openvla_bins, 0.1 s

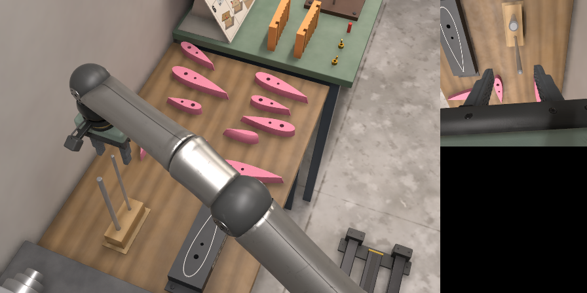R -232 16 1128, 2 58 81, -92 -31 24, 55. Base. Camera 1985, -2 -58 -81

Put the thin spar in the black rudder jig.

128 128 128 128 128 128 117 128 128 128
